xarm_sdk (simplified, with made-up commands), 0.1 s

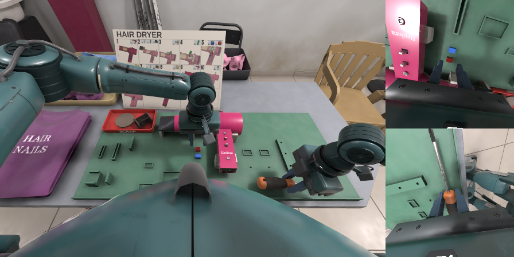R 270 -278 48, 0 17 -99, -100 1 0, 27. L 401 -18 67, -1 0 -100, 0 100 0, 32. Base. Head 0 52. Camera 105 0 509, 62 0 -78, 0 -100 0
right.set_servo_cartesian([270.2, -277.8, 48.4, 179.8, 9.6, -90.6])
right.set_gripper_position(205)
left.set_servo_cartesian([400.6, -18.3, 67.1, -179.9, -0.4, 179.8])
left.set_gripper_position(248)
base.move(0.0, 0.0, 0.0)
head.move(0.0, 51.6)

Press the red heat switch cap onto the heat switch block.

right.set_servo_cartesian([270.1, -278.0, 49.6, 179.8, 9.6, -90.6])
right.set_gripper_position(3)
left.set_servo_cartesian([401.9, -18.5, 51.4, -179.9, -0.2, 179.5])
